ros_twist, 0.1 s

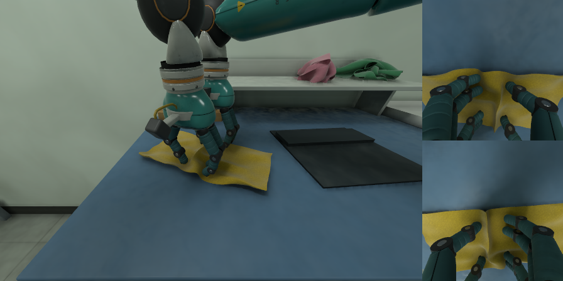R 502 -5 868, -5 1 -100, -44 -90 2, 37, tips 0 -28 146, 12 27 146, -12 25 147. L 422 31 868, 5 -5 -100, 43 90 -2, 41, tips 0 31 145, 12 -29 146, -12 -25 147. Base. Head 0 31. Camera 197 0 1056, 85 0 -52, 0 -100 0

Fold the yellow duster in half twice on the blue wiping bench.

right_twist: {linear: {x: 0.000, y: 0.000, z: 0.000}, angular: {x: 0.00, y: 0.00, z: 0.00}}
right_gripper: {position: 0.028}
right_thumb: {thumb_x: 0.000, thumb_y: 0.013, thumb_z: 0.000}
right_index: {index_x: 0.000, index_y: -0.013, index_z: 0.000}
right_middle: {middle_x: 0.000, middle_y: -0.015, middle_z: 0.000}
left_twist: {linear: {x: 0.007, y: -0.002, z: 0.000}, angular: {x: 0.00, y: 0.00, z: 0.00}}
left_gripper: {position: 0.033}
left_thumb: {thumb_x: 0.000, thumb_y: -0.016, thumb_z: 0.004}
left_index: {index_x: 0.000, index_y: 0.017, index_z: 0.005}
left_middle: {middle_x: 0.000, middle_y: 0.015, middle_z: 0.000}
cmd_vel: {linear: {x: 0.000, y: 0.000}, angular: {z: 0.00}}
head: {pan: 0.00, tilt: 0.00}
